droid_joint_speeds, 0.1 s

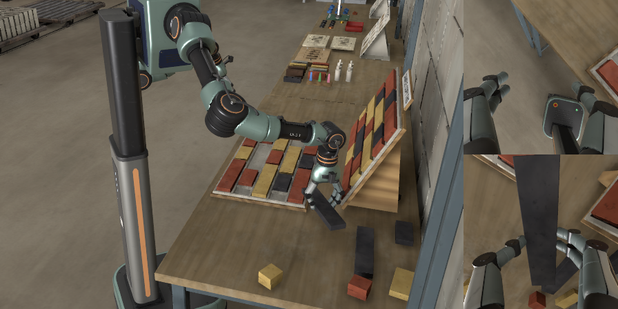R joints -11 61 84 62 -75 0, 367 -575 941, 0 1 -100, 99 -11 0, 44, tips 0 -30 145, 12 30 146, -12 30 146. L joints -17 10 132 0 -92 103, 399 292 1009, 39 14 -91, 16 -98 -8, 102, tips 0 60 146, 12 -59 147, -12 -59 147. Torso joints 879. Base. Camera -372 -1613 1791, 34 81 -48, 92 -38 0

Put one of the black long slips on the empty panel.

[0.02, -0.01, -0.07, 0.02, 0.01, -0.06, 0.77, 0.000, 0.000, 0.000, 0.000, 0.000, 0.000, 0.000, 0.000, 0.000, 0.00, -0.10, 0.02, -0.09, -0.02, -0.07, 0.19, 0.000, 0.000, 0.000, 0.000, 0.000, 0.000, 0.000, 0.000, 0.000, 0.000, -0.058, 0.227, 0.07]
